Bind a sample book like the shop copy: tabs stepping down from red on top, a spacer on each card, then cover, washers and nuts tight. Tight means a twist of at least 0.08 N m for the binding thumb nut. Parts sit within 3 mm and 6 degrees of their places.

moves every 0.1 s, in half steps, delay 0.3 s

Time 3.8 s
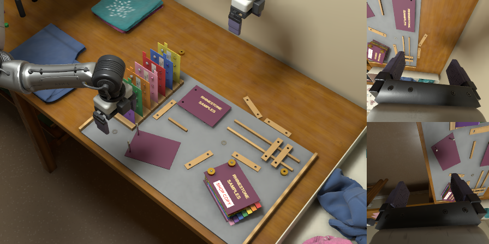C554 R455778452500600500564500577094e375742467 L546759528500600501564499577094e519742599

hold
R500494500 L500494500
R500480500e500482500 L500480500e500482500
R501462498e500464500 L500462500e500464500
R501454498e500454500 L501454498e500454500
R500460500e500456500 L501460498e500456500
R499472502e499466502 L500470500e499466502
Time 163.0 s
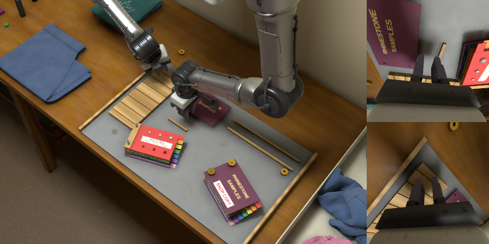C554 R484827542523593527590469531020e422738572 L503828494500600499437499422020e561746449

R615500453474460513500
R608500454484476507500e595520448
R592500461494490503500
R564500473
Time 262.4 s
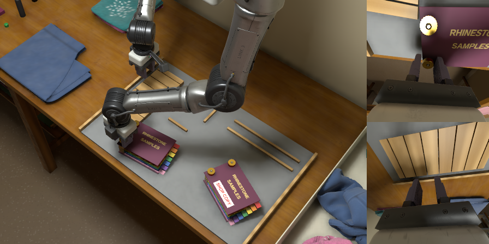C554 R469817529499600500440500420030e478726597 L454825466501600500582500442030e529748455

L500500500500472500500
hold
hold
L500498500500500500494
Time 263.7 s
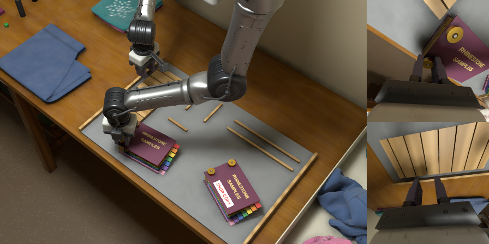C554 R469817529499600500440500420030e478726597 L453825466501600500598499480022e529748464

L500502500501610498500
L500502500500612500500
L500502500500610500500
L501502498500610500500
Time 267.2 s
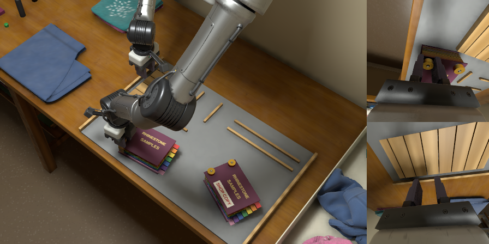C554 R469817529499600500440500420030e478726597 L453826465500600501549499587022e492722421

L499502502500534500500
L499502502500522500500
L499502502500510500500
hold
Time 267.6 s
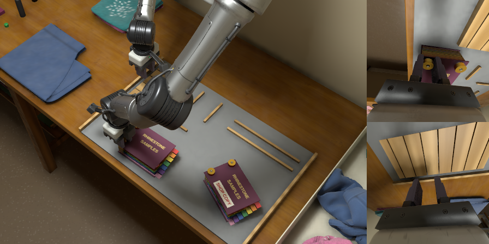C554 R469817529499600500440500420030e478726597 L453826465500600501566499575022e490721422

hold
L502502501500502500514
L502502501500502500509
hold
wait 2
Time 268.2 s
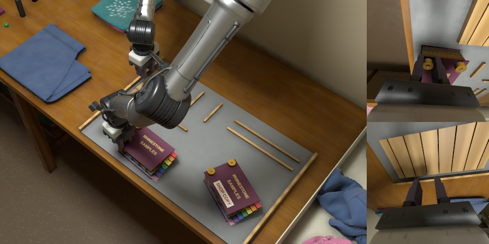C554 R468817529499600500440500420030e478726597 L453826465500600500571499571022e489720422

hold
hold
hold
L500484500
R499500497500500500504 L498466499500498500500
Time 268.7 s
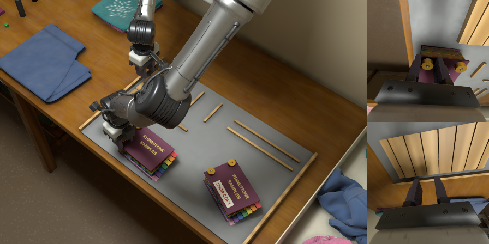C554 R469817529499600500440500420030e478726597 L453826465500600500571499570031e489720422

R499500481500496500500 L499460490501486498500
R498500460500486500500 L503464483501470498500
R497502438500466500500 L507472476504452498500
R494504427501444498500 L506478473505440496490
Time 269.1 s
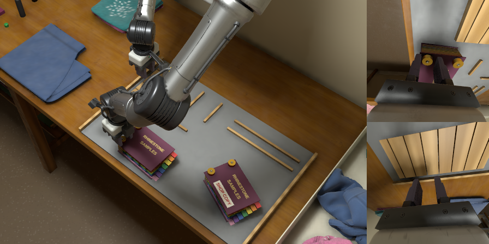C554 R468817529499600500440500420030e478726597 L453821465500600501570499571031e489718420

R492502422501432498500e431548451 L506484473506432494500
R493500424500428500500e427546446 L507488476506430494500
R495498425500428500500 L507490476506432494500
R495500425500428500500 L508492474505432496500
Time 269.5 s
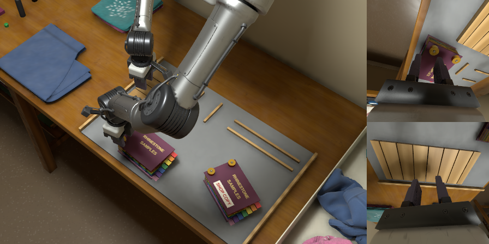C554 R468818515500600501467500406034e473733589 L454816460502600504540496592031e493716412

R494500427499428497500 L509494473505430496500
R493500429501428498500 L511496474505432496500
R493500431500428500500 L511496474505432496500
R496500435500428500500e443516430 L511498474506432494500
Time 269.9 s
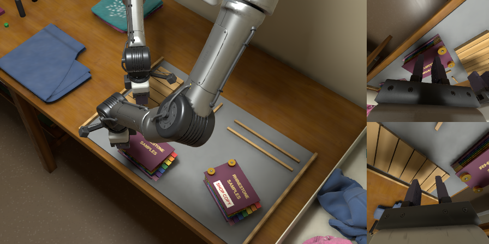C554 R466818499499600500519500402034e459742577 L455814454503600509489491599021e502718407

R498502443501430498500e446510434 L513498473506432494500
R495502449500436500500e453506441 L512500475505430496500
R498502464498452499500 L511504474505430496500
R499502478499470497500 L511506476505432496500
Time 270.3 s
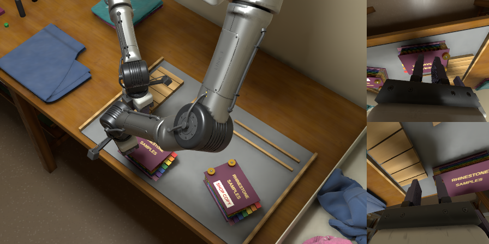C554 R465818485499600500567501426034e447746562 L458813449501599514442489581021e511721404

R498502492501486498500 L511508476505432496500
L513510477505432496500
L515514478506430494500
L515516481506430494500
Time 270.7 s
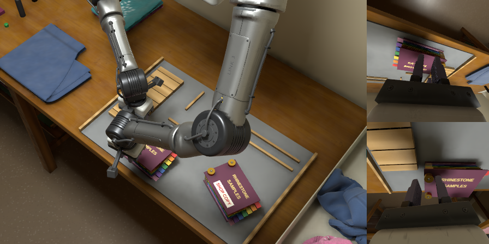C554 R464818478500600500586500450034e440747553 L460814443496599517410489542021e521723403

L514516483505432496500
L515518486505432496500
L515520490505432496500
L517524491505432496500
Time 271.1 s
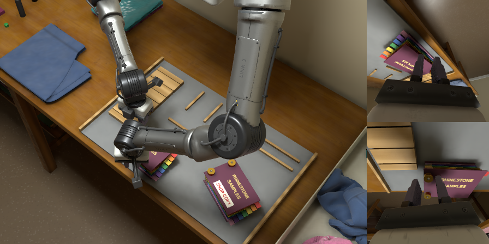C554 R464818478500600500587500450034e439747552 L464816439491598517401493491021e530727405

L517526491505434496500
L517526491505442496500
L516524493504460498500
L515522495501478498500
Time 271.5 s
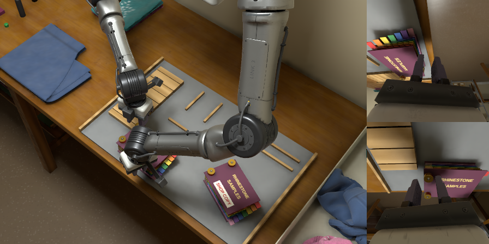C554 R465818478500600500587500450034e439747552 L468821436486598515417497444021e539732409

L508512498
hold
L500500500
L500500500500500500500
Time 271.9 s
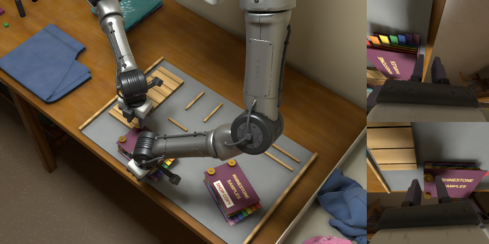C554 R465818478500600500587500450034e439747552 L471826435484598513434500425021e543735414

hold
L500500500
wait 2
R500506500 L500508500
R500512500 L500514500
R501522498 L501514503500502500500
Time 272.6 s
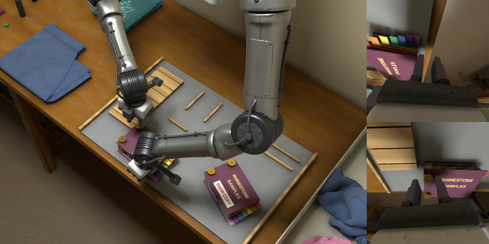C554 R465818478500600500587500450034e439747552 L471826435484598513434500425021e544735414

R501530498 L501512503
R500528500 L502508501
R500520500
R500510500 L502500501
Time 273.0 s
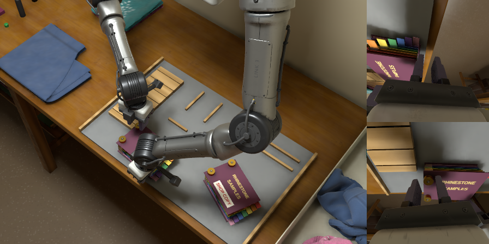C554 R465822478500600500587500450034e440747551 L471828435484598514434500425021e543735415

hold
hold
R499500502500500500494
hold
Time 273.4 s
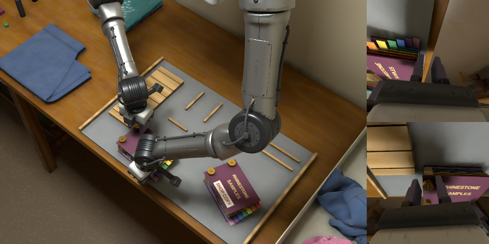C554 R465825478500600500587500450034e441748550 L471829436484598513434500425021e542736416

hold
hold
R500500500500500500494
hold
R500500500500500500494
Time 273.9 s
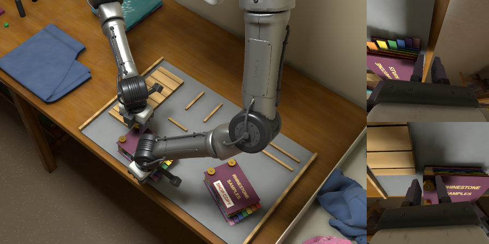C554 R464825478500600500587500450030e441748550 L471829436484598514434500425021e542736416

hold
R500500500500502500500
R500500500500508500500
R500500500500518500494
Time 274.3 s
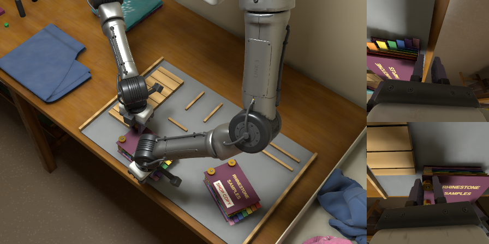C554 R465825478500600500587500450023e441748550 L471829436484598513434500425021e542736416

R500500500500526500500
R500500500500530500500
R500500500500534500500
R500500500500534500500
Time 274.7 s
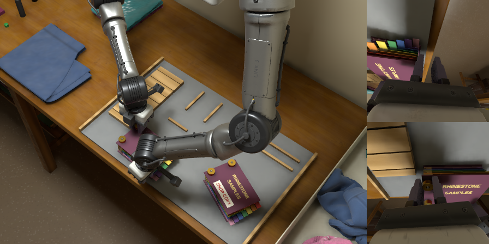C554 R465825478500600500583500445022e442748550 L471829436484598513434500425021e542736416

R500502500500534500500
R502502501499532502500
R502502501500530500500e514500504
R501502503500524500500
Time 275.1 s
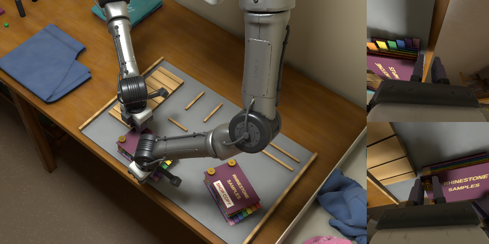C554 R464825478500600500568500427022e447748552 L471829436484598514434500425021e542736416

R497502501500514500500
hold
hold
R499502502500500500515
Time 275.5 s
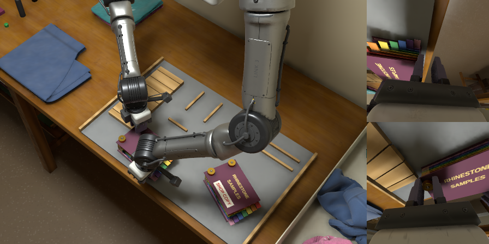C554 R465825478500600500552500415022e450748553 L471829436484598513434500425021e542736416

R499502502500500500512
hold
hold
hold
hold
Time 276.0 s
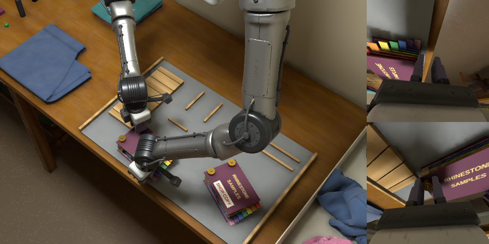C554 R465825478500600500550500413024e451748553 L471829436484598513434500425020e542736416

R501492498
R501480498
R499474497500498500500
R494476494500494500500
R485482482500482500500
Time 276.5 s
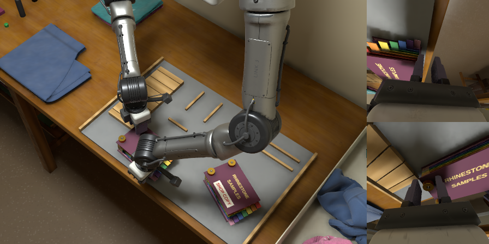C554 R465825478500600500550500413034e451748553 L471829436484598513434500425020e542736416

R471492467500464500500
R459498455500450500500
R456500452500444500500
R463498460500450500500
